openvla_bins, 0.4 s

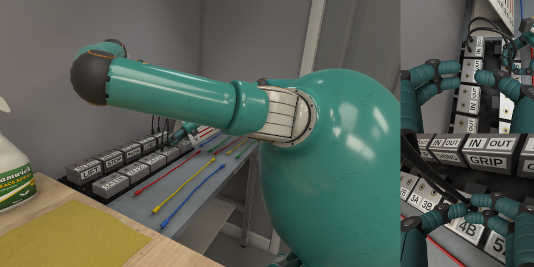R -135 44 933, -78 63 -1, 0 2 100, 0, tips 0 -8 129, 12 12 132, -12 3 129. L -231 -134 859, 9 43 90, 86 41 -29, 16, tips 0 17 129, 12 -16 131, -12 -16 131. Base. Camera 1262, 3 -94 -33

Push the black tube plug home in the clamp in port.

128 129 129 128 128 128 0 128 128 128 128 130 129 128 124 126 128 128 128 128 128 128 33 128 128 128 128 128 128 128 128 128 128 128 128
